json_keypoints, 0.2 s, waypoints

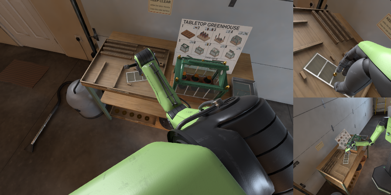R 570 -268 148, -1 0 -100, 94 -35 -1, 22, tips 15 28 124, 24 64 125, 7 65 125, -10 40 66. Base. Camera 106 -35 756, 42 -25 -87, -52 -85 0
{"arm": {"points": [570.9, -268.0, 268.1, 550.3, -261.1, 148.3, 589.2, -275.7, 148.0], "thumb": [14.9, 28.3, 124.4], "index": [24.1, 64.4, 125.4], "middle": [6.7, 65.4, 125.5], "ring": [-10.3, 40.4, 66.0]}, "base": [0.0, 0.0, 0.000]}

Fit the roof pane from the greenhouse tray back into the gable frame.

{"arm": {"points": [616.4, -305.7, 200.4, 596.6, -298.9, 80.4, 635.6, -313.9, 80.4], "thumb": [14.1, 28.0, 124.4], "ring": [-10.4, 40.4, 66.1]}, "base": [0.0, 0.0, 0.001]}
